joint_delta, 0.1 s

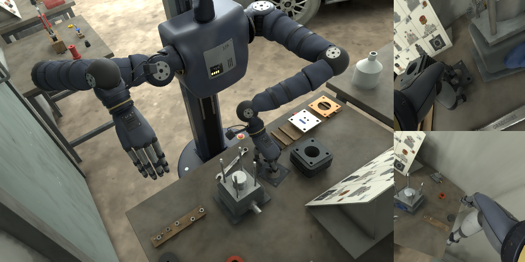R joints 25 112 4 117 106 -73 28, 411 -396 335, 0 0 -100, 100 0 0, 96, tips 15 -12 123, 21 106 124, 4 106 125, -13 107 122, -28 104 102. L joints 85 7 -109 112 43 -89 126, 437 -62 -2, 3 -11 -99, -98 -17 -1, 6, tips 18 -32 106, 18 -61 108, 6 -44 63, -10 -42 56, -22 -42 51. Torso joints 574. Base. Camera 894 -457 894, -63 25 -74, 52 84 -16

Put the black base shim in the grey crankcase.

R501500499499500500499500 L502500489549498475529494t500497498i501505497m500500500r500500500l500500500
